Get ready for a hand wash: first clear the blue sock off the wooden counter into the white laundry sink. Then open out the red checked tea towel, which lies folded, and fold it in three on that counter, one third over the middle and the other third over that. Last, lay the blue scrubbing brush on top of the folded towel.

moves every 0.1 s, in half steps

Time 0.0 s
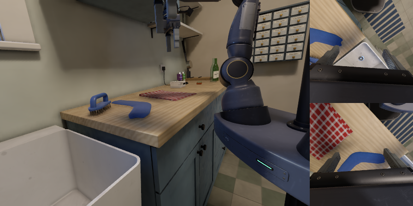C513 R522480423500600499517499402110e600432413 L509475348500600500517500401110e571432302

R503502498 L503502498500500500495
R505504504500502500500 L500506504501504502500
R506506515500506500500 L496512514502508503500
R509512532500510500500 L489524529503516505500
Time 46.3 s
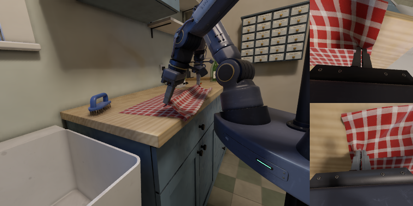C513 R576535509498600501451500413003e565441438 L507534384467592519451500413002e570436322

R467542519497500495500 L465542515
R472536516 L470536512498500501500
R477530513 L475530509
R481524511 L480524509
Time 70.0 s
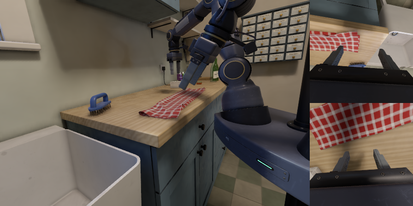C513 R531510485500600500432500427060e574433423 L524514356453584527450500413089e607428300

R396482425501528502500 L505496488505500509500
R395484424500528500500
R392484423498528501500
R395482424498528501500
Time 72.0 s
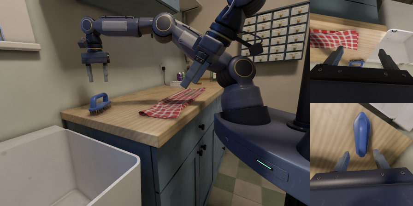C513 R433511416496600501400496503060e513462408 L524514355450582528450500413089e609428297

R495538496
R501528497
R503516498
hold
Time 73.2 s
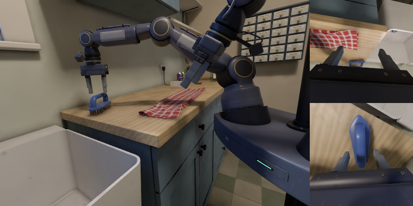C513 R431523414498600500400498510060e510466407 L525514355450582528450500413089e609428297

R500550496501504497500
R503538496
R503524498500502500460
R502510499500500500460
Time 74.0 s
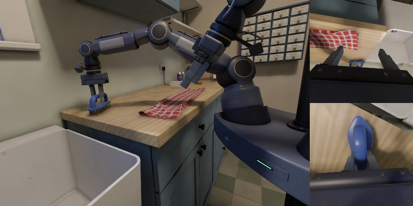C513 R431533413500600500401501513026e509468407 L525514355450582528450500413089e609428297

hold
R503500498501502502500
R503500498
hold
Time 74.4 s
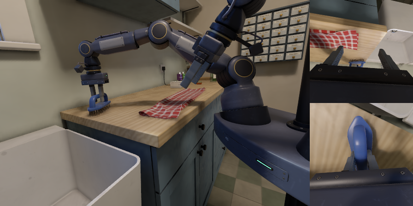C513 R431533413500600500401500514026e509468407 L525514355450582528450500413089e609428297

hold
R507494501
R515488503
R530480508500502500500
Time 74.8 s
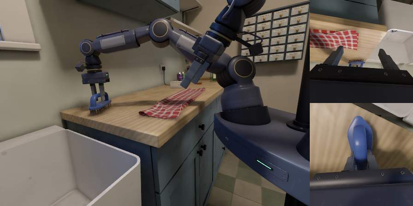C513 R432531414500600500401500514026e510466407 L524514355450582528450500413089e609428297

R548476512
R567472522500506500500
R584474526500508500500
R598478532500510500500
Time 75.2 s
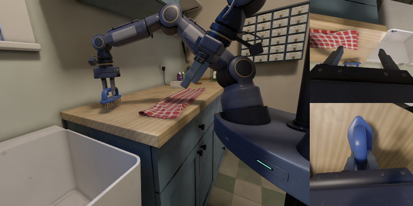C513 R447526419500600500402500519026e521453411 L525514355450582528450500413089e609428297

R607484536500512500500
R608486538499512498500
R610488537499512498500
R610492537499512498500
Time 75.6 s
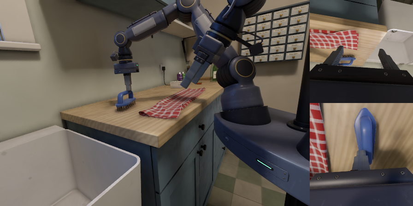C513 R466524425500600500404500526000e540441416 L525514355450582528450500413089e609428297

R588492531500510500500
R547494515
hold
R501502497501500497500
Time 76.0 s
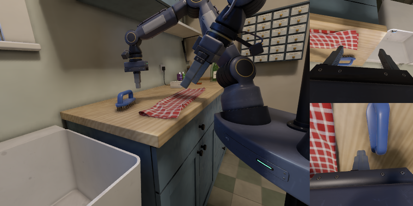C513 R477522429499600500405499531000e550436418 L525514355450582528450500413089e609428297

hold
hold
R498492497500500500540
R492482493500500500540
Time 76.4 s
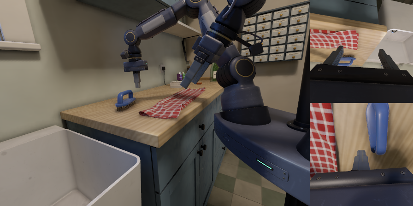C513 R477521429500600500405500531000e550437418 L525514355450582528450500413089e609428297

R477476483500498500540
R459476475500498500540
R442486466500496500540
R437496465501496502529
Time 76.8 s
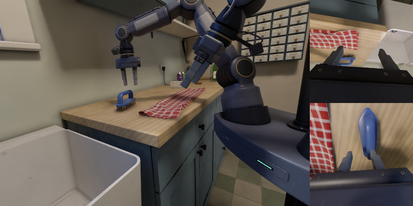C513 R467517424500600500404501529052e544439416 L525514355450582528450500413089e609428297

R448502469
R465502478
R482500489500498500500
R495500496
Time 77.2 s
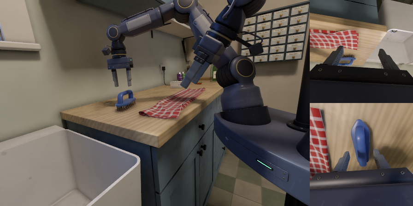C513 R460517421500600500404500527060e536442413 L525514355450582528450500413089e609428297

hold
hold
R504510503
R501522506500498500500
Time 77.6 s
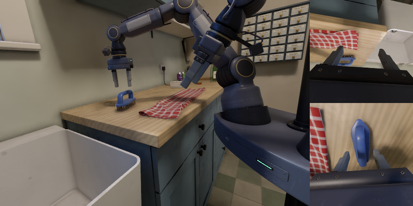C513 R460519421500600500404500527060e536442413 L525514355450582528450500413089e609428297

R500538509500496500500
R500548509
R501550506501498502500
R502548503501498502500
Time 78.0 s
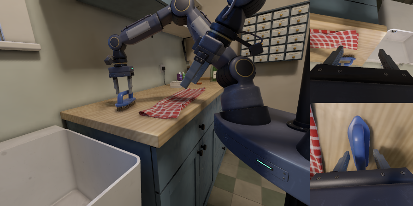C513 R460528423500600500403500525060e534444414 L525514355450582528450500413089e609428297

R503536501
R503524501500500500460
R502510499500500500460
R503504496500500500460
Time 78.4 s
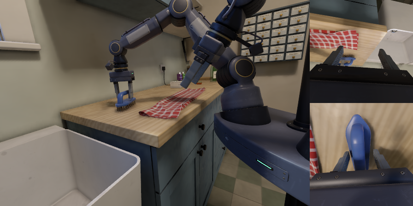C513 R460533423500600500403500525060e532445414 L525514355450582528450500413089e609428297

hold
R503500496500502500500
R502500499500502500460
R502500499500502500469
